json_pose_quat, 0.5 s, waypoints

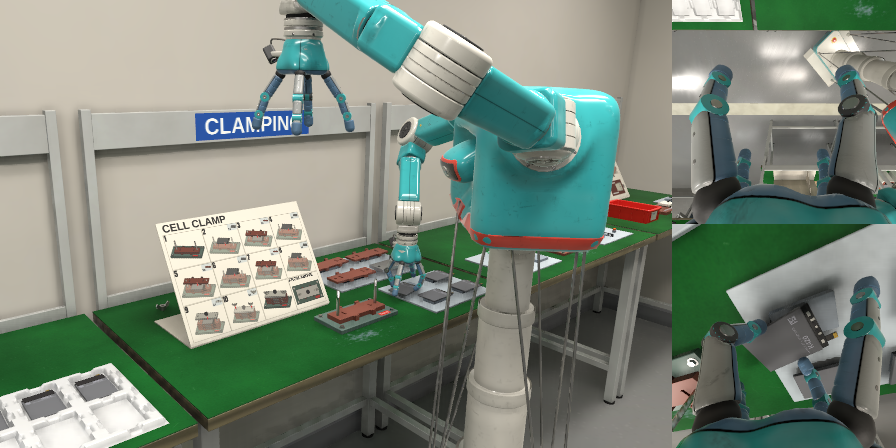R 214 -324 30, 0 1 -100, -94 35 0, 53, tips 0 -33 123, 87 0 116, 0 33 122, -86 0 116. L 427 335 538, 0 0 -100, 0 -100 0, 126, tips 0 73 123, 73 0 123, 0 -73 123, -73 0 123. Base. Camera 313 1237 614, 6 -97 -25, -100 -7 2
{"right": {"position": [0.214, -0.324, 0.030], "rotation": [0.002, -0.570, 0.821, 0.001], "gripper": 0.053, "thumb": [0.000, -0.033, 0.123], "index": [0.087, 0.000, 0.116], "middle": [0.000, 0.033, 0.122], "ring": [-0.086, 0.000, 0.116]}, "left": {"position": [0.427, 0.335, 0.538], "rotation": [0.000, 1.000, 0.000, -0.001], "gripper": 0.126, "thumb": [0.000, 0.073, 0.123], "index": [0.073, 0.000, 0.123], "middle": [0.000, -0.073, 0.123], "ring": [-0.073, 0.000, 0.123]}, "base": [0.000, 0.000, 0.000]}

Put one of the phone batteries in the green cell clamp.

{"right": {"position": [0.215, -0.326, 0.029], "gripper": 0.056, "thumb": [0.000, -0.035, 0.123], "middle": [0.000, 0.035, 0.123], "ring": [-0.086, 0.000, 0.117]}, "left": {"rotation": [0.000, 1.000, 0.000, 0.000]}}
